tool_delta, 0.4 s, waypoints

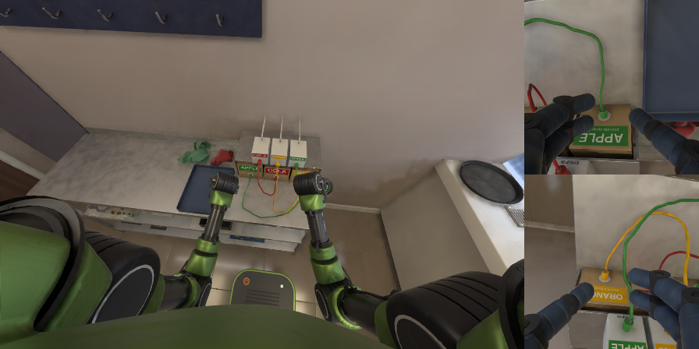R 221 689 368, 1 94 34, -99 5 -10, 33, tips 0 -26 146, 12 24 147, -12 24 146. L -158 749 420, 18 93 34, -94 6 34, 32, tips 0 25 146, 12 -24 147, -12 -24 147. Base. Camera 950, 0 83 56, 100 0 0

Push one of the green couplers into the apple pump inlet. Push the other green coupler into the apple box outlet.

done
